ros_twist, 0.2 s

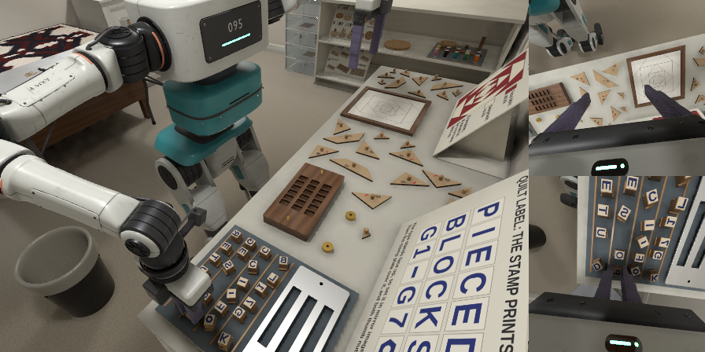R 406 -451 810, 0 0 -100, 100 8 0, 18. L 339 340 1037, 0 0 -100, 0 100 0, 128. Base. Camera 691 -540 1387, -49 56 -67, 77 63 -4

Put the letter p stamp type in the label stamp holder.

right_twist: {linear: {x: -0.001, y: 0.000, z: 0.054}, angular: {x: 0.00, y: 0.00, z: 0.00}}
right_gripper: {position: 0.012}
left_twist: {linear: {x: 0.000, y: 0.000, z: 0.000}, angular: {x: 0.00, y: 0.00, z: 0.00}}
left_gripper: {position: 0.128}
cmd_vel: {linear: {x: 0.000, y: 0.000}, angular: {z: 0.00}}
